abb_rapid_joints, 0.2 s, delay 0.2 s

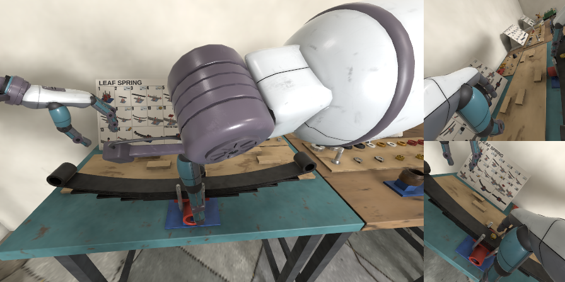R joints 148 35 -92 140 73 -89 99, 529 12 124, 0 0 -100, 99 12 0, 83, tips 21 -12 152, 21 128 153, 9 54 93. L joints -24 105 71 110 116 -46 -20, 719 298 169, 17 -20 -97, -63 73 -26, 57, tips 21 -19 153, 30 -97 155, 6 -96 155. Torso joints 277. Base. Head -4 31. Camera 269 -6 399, 85 -6 -52, -7 -100 0
T_ROB_R: MoveAbsJ [148.1,35.2,-92.3,139.8,72.6,-88.6,99.1], vmax, fine, tool0;
T_ROB_R: g_MoveTo 82.7;
T_ROB_R: Set_thumb [21.4,-12.1,152.4];
T_ROB_R: Set_index [21.3,127.6,153.3];
T_ROB_R: Set_middle [8.8,54.4,93.0];
T_ROB_L: MoveAbsJ [-24.3,105.4,70.6,110.4,116.0,-45.6,-20.0], vmax, fine, tool0;
T_ROB_L: g_MoveTo 57.0;
T_ROB_L: Set_thumb [21.3,-19.0,152.9];
T_ROB_L: Set_index [29.9,-96.7,154.8];
T_ROB_L: Set_middle [5.8,-96.1,154.7];
Set_torso [277.1];
Set_base [0.0,0.0,0.0];
Set_head [-4.0,31.0];

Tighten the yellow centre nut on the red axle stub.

T_ROB_R: MoveAbsJ [147.2,38.3,-91.2,139.1,74.5,-84.5,89.1], vmax, fine, tool0;
T_ROB_R: g_MoveTo 82.2;
T_ROB_R: Set_thumb [21.2,-12.1,152.5];
T_ROB_R: Set_index [21.4,127.5,153.4];
T_ROB_R: Set_middle [8.8,54.4,93.4];
T_ROB_L: MoveAbsJ [-24.2,105.5,70.6,110.5,115.9,-45.6,-19.9], vmax, fine, tool0;
T_ROB_L: g_MoveTo 56.7;
T_ROB_L: Set_thumb [21.3,-19.3,152.8];
T_ROB_L: Set_index [29.8,-96.6,154.8];
T_ROB_L: Set_middle [5.8,-96.0,154.7];
Set_base [-0.1,0.0,0.0];
